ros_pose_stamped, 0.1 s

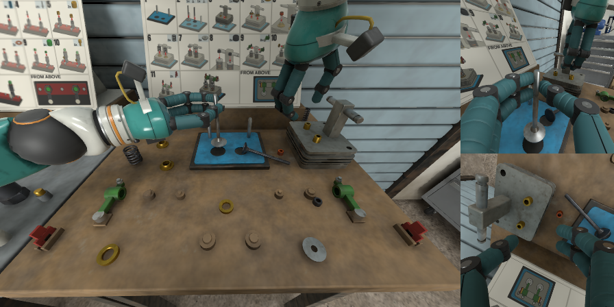R 488 -145 133, 22 -22 -95, -39 87 -30, 48, tips 0 -33 145, 12 32 147, -12 32 147. L 480 31 129, 50 -86 -3, -86 -50 -2, 3, tips 0 9 146, 12 -11 146, -12 -11 146. Base. Head 0 40. Camera 193 0 251, 77 0 -64, 0 -100 0
right_pose: {position: {x: 0.4881, y: -0.1448, z: 0.1329}, orientation: {x: -0.214, y: 0.964, z: -0.135, w: 0.087}}
right_gripper: {position: 0.0480}
right_thumb: {thumb_x: 0.0000, thumb_y: -0.0330, thumb_z: 0.1453}
right_index: {index_x: 0.0115, index_y: 0.0320, index_z: 0.1469}
right_middle: {middle_x: -0.0115, middle_y: 0.0322, middle_z: 0.1469}
left_pose: {position: {x: 0.4804, y: 0.0313, z: 0.1285}, orientation: {x: 0.619, y: -0.363, z: 0.606, w: 0.342}}
left_gripper: {position: 0.0029}
left_thumb: {thumb_x: 0.0000, thumb_y: 0.0091, thumb_z: 0.1456}
left_index: {index_x: 0.0115, index_y: -0.0108, index_z: 0.1463}
left_middle: {middle_x: -0.0115, middle_y: -0.0108, middle_z: 0.1464}
base: {forward: 0.0000, left: 0.0000, turn_left: 0.000}
head: {pan: -0.001, tilt: 0.696}

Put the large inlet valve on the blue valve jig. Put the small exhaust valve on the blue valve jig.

right_pose: {position: {x: 0.4935, y: -0.1534, z: 0.1333}, orientation: {x: -0.342, y: 0.916, z: -0.208, w: 0.012}}
right_gripper: {position: 0.0478}
right_index: {index_x: 0.0115, index_y: 0.0320, index_z: 0.1468}
right_middle: {middle_x: -0.0115, middle_y: 0.0323, middle_z: 0.1468}
left_pose: {position: {x: 0.4803, y: 0.0314, z: 0.1281}, orientation: {x: 0.620, y: -0.363, z: 0.606, w: 0.342}}
left_gripper: {position: 0.0000}
left_thumb: {thumb_x: 0.0000, thumb_y: -0.0001, thumb_z: 0.1417}
left_index: {index_x: 0.0115, index_y: -0.0045, index_z: 0.1441}
left_middle: {middle_x: -0.0115, middle_y: -0.0044, middle_z: 0.1444}
base: {forward: -0.0002, left: -0.0002, turn_left: 0.000}
